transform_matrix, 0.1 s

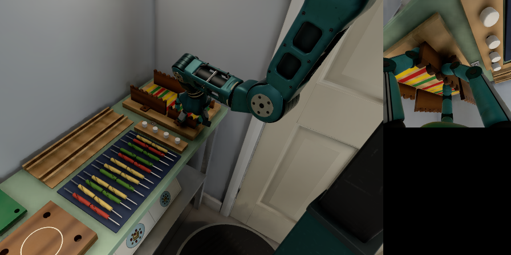R 429 6 53, 36 6 -93, 59 76 28, 51, tips 0 -51 153, -2 -1 147, -42 24 153. Base. Camera -108 453 653, 54 -50 -67, -60 -79 10
matrix: -0.723 0.588 0.362 0.429 0.647 0.761 0.057 0.006 -0.242 0.275 -0.930 0.053; gripper: 0.051; thumb: 0.000 -0.051 0.153; index: -0.002 -0.001 0.147; middle: -0.042 0.024 0.153
base: 0.000 0.000 0.000

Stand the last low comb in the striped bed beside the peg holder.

matrix: -0.728 0.594 0.342 0.428 0.645 0.762 0.051 0.006 -0.230 0.258 -0.938 0.048; gripper: 0.053; thumb: 0.000 -0.050 0.153; index: -0.008 -0.004 0.143; middle: -0.040 0.023 0.153
